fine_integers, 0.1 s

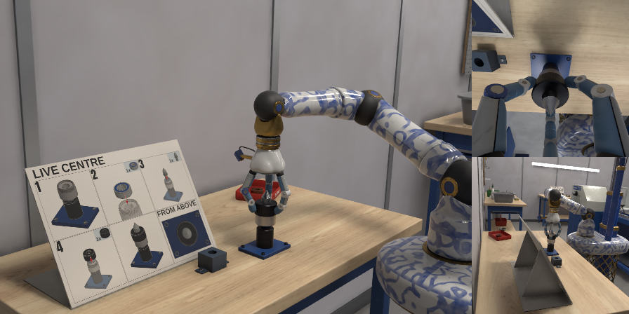R 452 251 978, -1 0 -100, -46 -89 0, 52, tips 0 -35 147, 30 17 147, -29 17 146. Base. Camera -417 1337 1445, 65 -72 -24, -74 -67 2
45151,25059,97769,-30516,7385,105,5249,0,-3464,14681,3010,1696,14673,-2887,1708,14639,0,0,0

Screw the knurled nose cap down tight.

45154,24974,97841,-28421,13316,97,3486,0,136,12981,-1190,-604,11973,1113,-692,12039,4,3,0
